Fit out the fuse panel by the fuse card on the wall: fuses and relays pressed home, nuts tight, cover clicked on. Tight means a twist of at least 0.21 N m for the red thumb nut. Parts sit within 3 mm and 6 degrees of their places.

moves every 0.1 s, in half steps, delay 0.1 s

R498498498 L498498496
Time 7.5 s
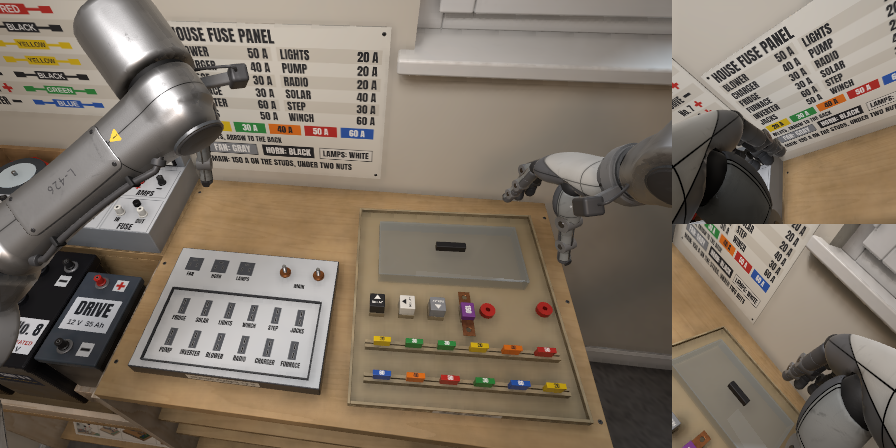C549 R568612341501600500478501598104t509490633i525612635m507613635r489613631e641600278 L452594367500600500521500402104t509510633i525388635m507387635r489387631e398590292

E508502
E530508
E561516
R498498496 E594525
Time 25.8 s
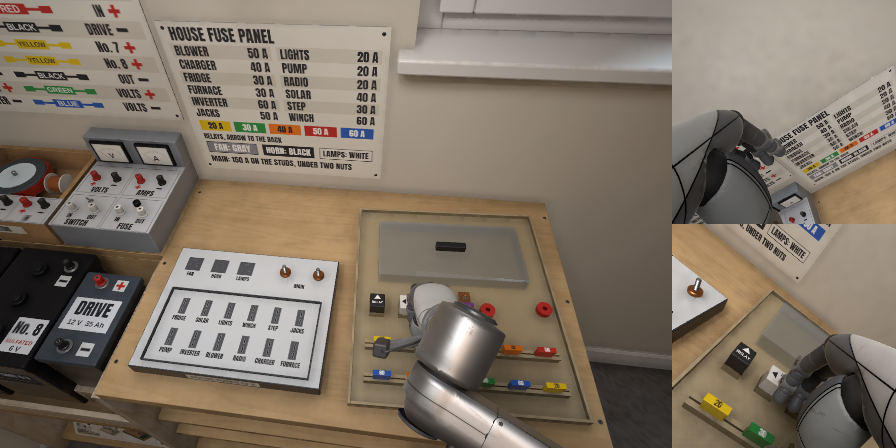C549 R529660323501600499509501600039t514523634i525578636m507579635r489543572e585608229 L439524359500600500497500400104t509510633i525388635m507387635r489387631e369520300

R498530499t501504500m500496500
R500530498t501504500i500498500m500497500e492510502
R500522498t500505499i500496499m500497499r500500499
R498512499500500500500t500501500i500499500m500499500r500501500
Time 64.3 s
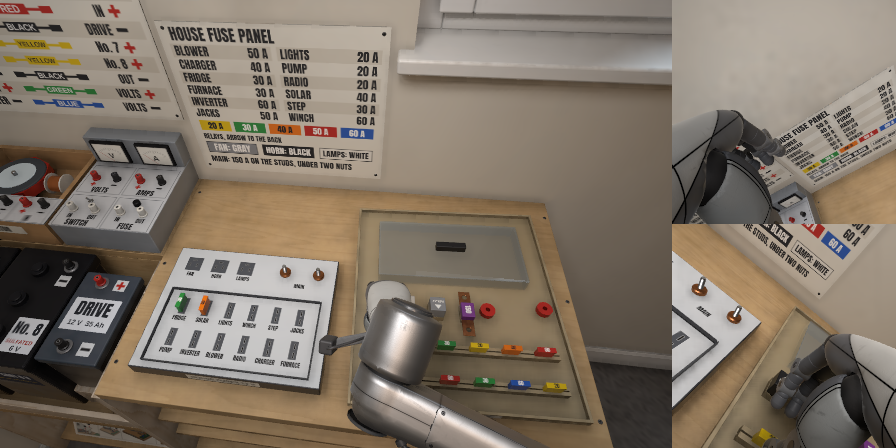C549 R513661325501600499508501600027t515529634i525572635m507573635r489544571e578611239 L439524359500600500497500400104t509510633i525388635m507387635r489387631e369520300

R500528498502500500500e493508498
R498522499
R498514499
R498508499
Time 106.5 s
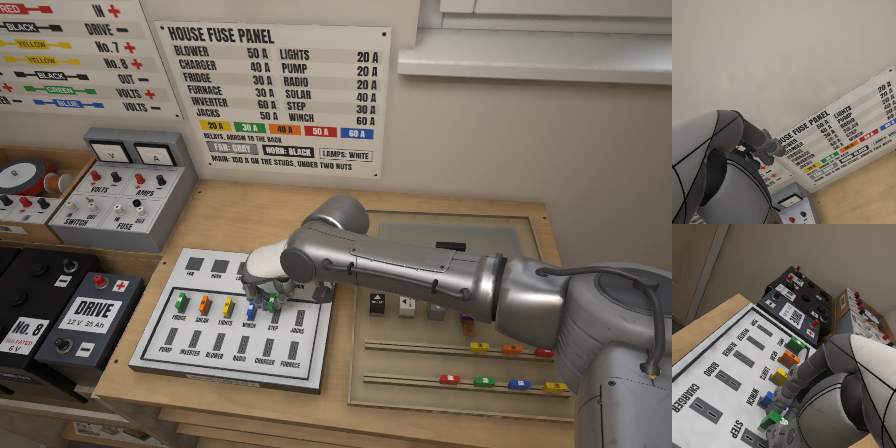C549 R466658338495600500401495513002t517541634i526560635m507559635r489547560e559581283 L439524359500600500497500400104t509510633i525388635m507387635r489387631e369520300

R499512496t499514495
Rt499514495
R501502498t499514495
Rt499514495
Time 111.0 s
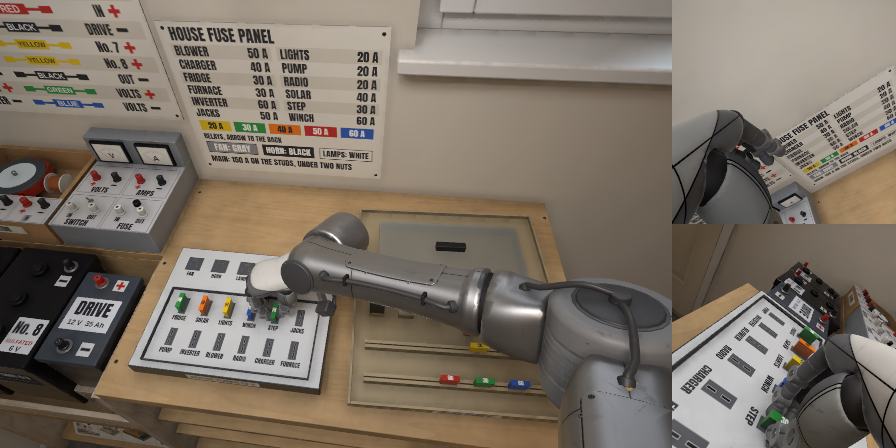C549 R466667337495600501401495511001t517541633i525559635m507558634r489547560e556586283 L439524359500600500497500400104t509510633i525388635m507387635r489387631e369520300

R500504498t502520492i498491496m499492496
R500500498t502519493i498491496
R500496498t502518493m499492496
R500494498t502517494i498492497
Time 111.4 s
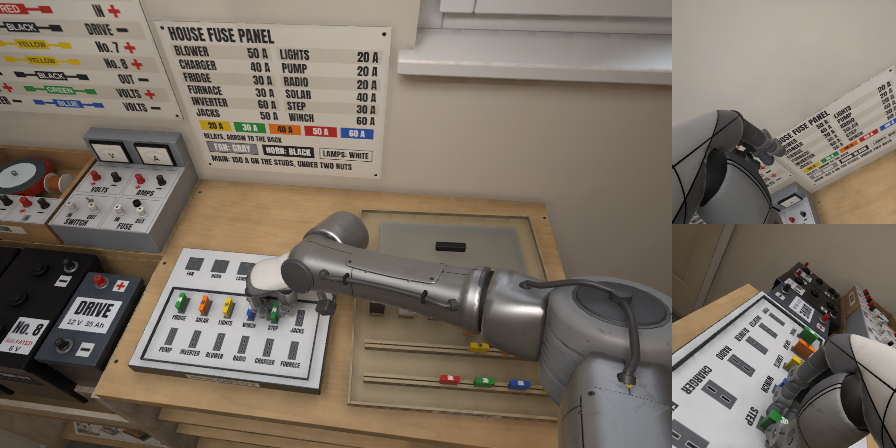C549 R466666337495600501401495511002t517541634i526559635m506559635r489547560e556586283 L439524359500600500497500400104t509510633i525388635m507387635r489387631e369520300

R500494498500500500500t502517494m500493497
Rt502517494i498492497
Rt502516494
Rt502516494
Rt501513496i499493498m499494497
Rt500505499i499497499m500498499
Rt500499500i499500500m500501500
Ri500501500
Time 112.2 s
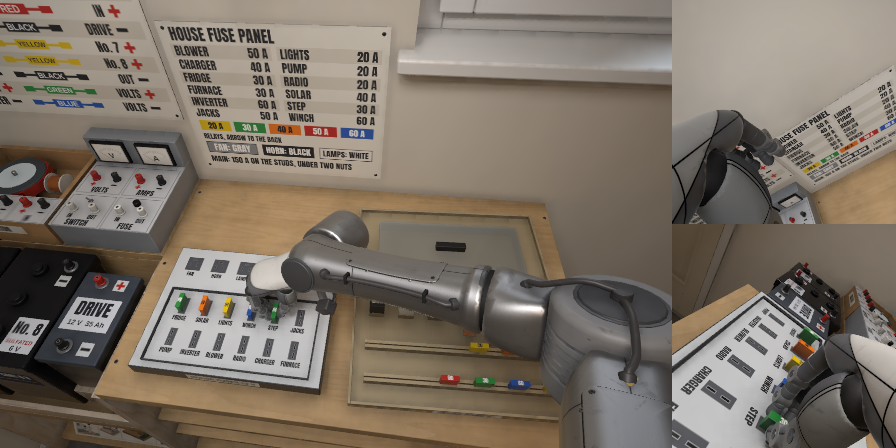C549 R467666337495600501401495511003t517540634i526560635m507559635r489547560e556585283 L439524359500600500497500400104t509510633i525388635m507387635r489387631e369520300

Ri500501500m500501500
R499490496t500500499i500501500m500501500
R499482496t500498500i500503500m500503500
R499474496t499494500i500507500m500507500r500499503
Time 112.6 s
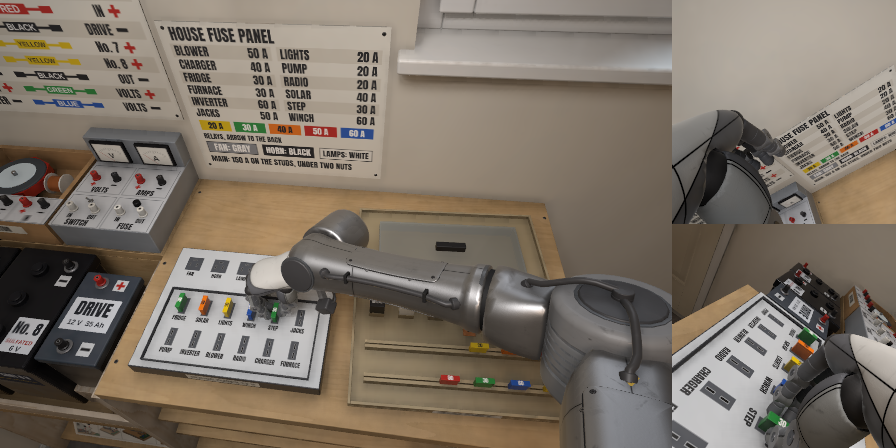C549 R467665337495600501401495511007t516538634i525561636m507561635r489547560e557585283 L439524359500600500497500400104t509510633i525388635m507387635r489387631e369520300

R499470496t499492500i500508500m500508500r500497506
R499468496t499495500i500506500r500497507
R499468496r500498507
R500478498r500499505
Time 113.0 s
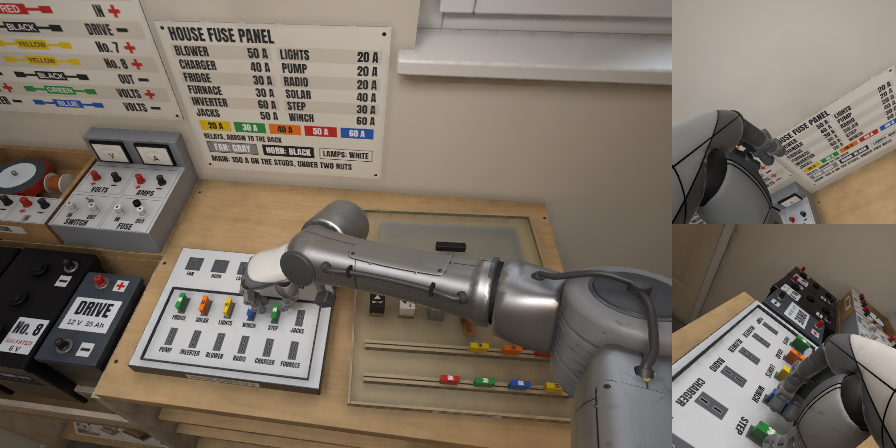C549 R466659337495600501401495511022t515531634i525569636m507569635r489544565e558582283 L439524359500600500497500400104t509510633i525388635m507387635r489387631e369520300

Rr500500504
Rr500500502
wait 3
R499500496
hold
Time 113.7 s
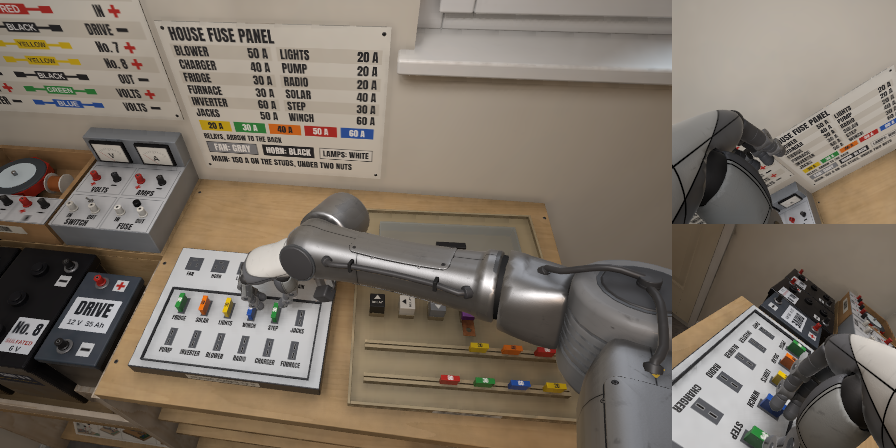C549 R467657337495600501401495511023t515531634i525570636m507570635r489544571e559581283 L439524359500600500497500400104t509510633i525388635m507387635r489387631e369520300

hold
R499498496
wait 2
R507494494500504498500
R516488492499510496500t500498500i500502500m500502500
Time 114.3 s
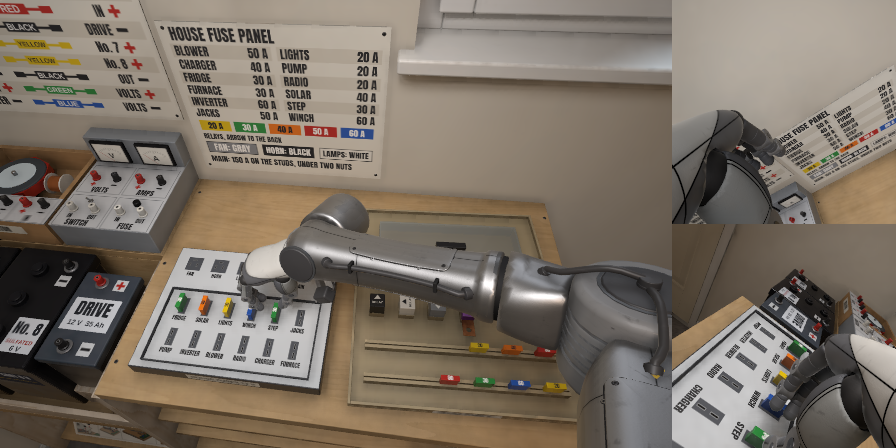C549 R466657337495600501401495511023t515531634i525570636m507570635r489544571e559581283 L439524359500600500497500400104t509510633i525388635m507387635r489387631e369520300

R528484487500518492500e527480491
R538480480500524492500
R546484476500528494500t500499500i500501500m500501500
R552490477499530496500
